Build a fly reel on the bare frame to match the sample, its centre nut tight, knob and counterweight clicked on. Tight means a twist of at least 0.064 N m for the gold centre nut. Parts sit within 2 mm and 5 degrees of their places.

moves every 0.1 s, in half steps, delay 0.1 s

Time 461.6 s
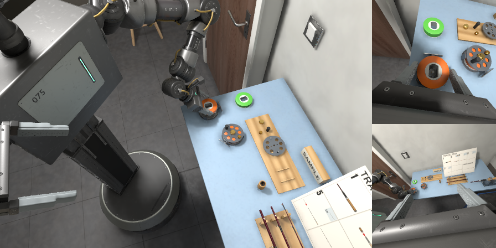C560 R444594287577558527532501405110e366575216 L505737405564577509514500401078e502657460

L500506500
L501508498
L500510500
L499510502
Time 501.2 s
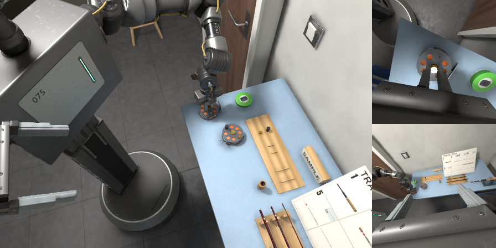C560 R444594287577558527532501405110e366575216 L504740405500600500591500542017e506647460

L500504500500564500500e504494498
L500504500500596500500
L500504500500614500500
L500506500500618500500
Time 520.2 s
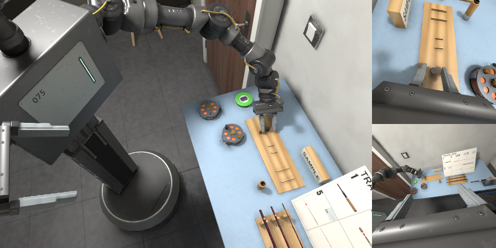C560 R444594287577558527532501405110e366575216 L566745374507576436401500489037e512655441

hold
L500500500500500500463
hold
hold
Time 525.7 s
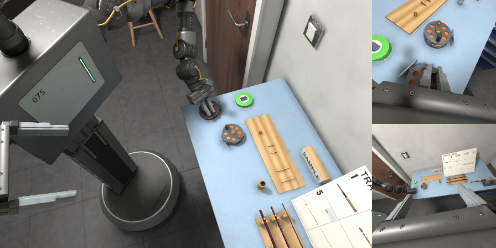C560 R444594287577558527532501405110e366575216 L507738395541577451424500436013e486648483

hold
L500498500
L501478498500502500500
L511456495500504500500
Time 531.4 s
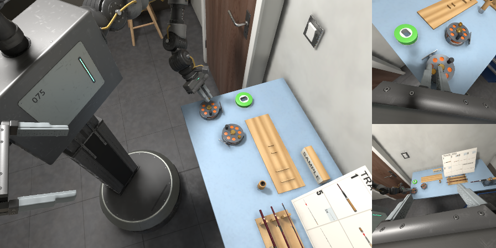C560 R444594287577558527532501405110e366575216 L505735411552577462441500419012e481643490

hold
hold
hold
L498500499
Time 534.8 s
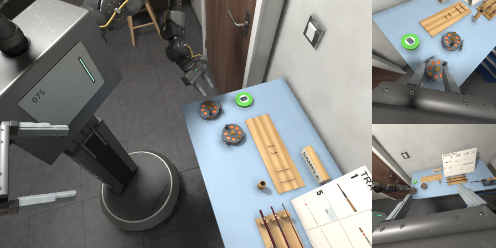C560 R444594287577558527532501405110e366575216 L504720412552577463441500419042e480632493

hold
hold
hold
hold
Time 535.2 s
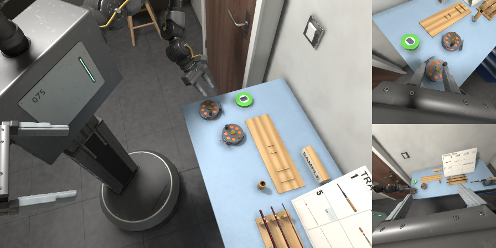C560 R444594287577558527532501405110e366575216 L504720411552577463441500419042e480632493

hold
hold
hold
hold
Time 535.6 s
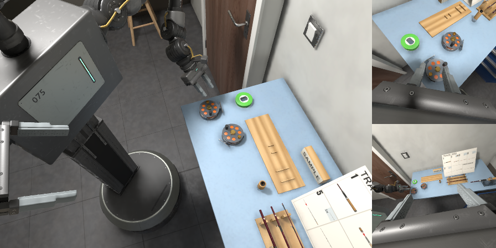C560 R444594287577558527532501405110e366575216 L504720411552577463441500419042e480632493

done
